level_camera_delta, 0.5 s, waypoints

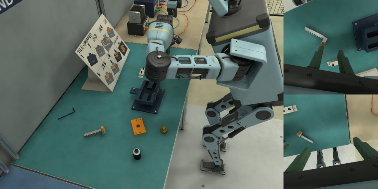R 137 624 1226, 0 100 0, 30 0 95, 110. L 72 733 1013, 0 100 -1, -76 -1 -65, 36. Base. Camera 880, -5 70 71, 100 7 0

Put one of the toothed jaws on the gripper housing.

R500500500 L505557544501529500500 B500500500
